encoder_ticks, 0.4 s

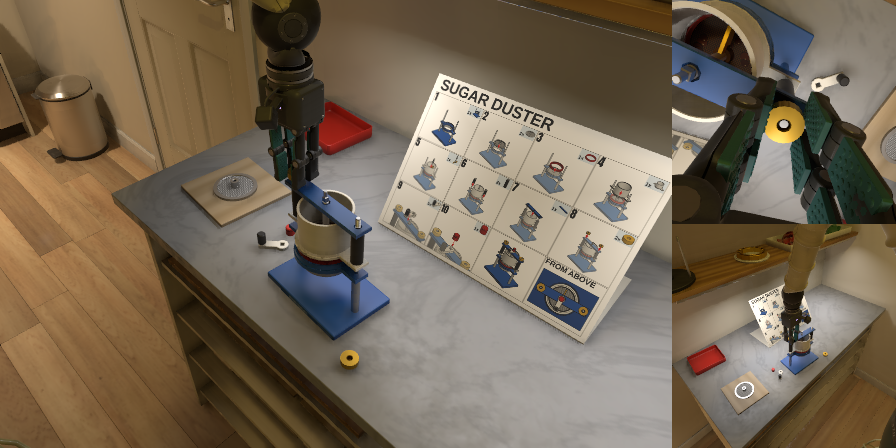R joints 143 -6 -23 126 42 -27 146, 568 -372 214, 0 -1 -100, 36 93 0, 24. Torso joints 774. Base. Camera -46 -655 680, 72 25 -65, 33 -94 0
3680,1980,1781,3484,2530,1738,3708,24,774,0,0,2048

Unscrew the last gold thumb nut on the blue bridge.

3722,2077,1845,3485,2271,1793,3330,14,774,0,0,2048
